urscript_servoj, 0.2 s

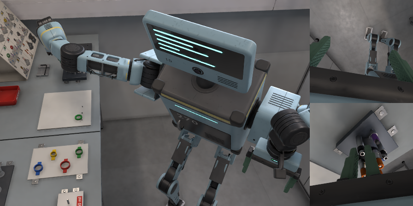R joints 135 60 80 58 70 95 138, 54 -806 88, -14 16 -98, -97 -21 10, 14. L joints 31 128 30 129 -43 85 -133, 319 292 244, 0 0 -100, 0 -100 0, 110. Torso joints 367. Base. Camera 909 260 951, -65 -38 -66, -53 85 3
servoj([2.3630, 1.0455, 1.3928, 1.0178, 1.2282, 1.6610, 2.4163]) # right
rq_move(223) # right
servoj([0.5339, 2.2368, 0.5159, 2.2544, -0.7484, 1.4883, -2.3156]) # left
rq_move(0) # left
set_torso([0.367])
set_base([0.000, 0.000, 0.0000])

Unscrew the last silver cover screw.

servoj([2.3607, 1.0481, 1.3921, 1.0163, 1.2323, 1.6635, 2.4542]) # right
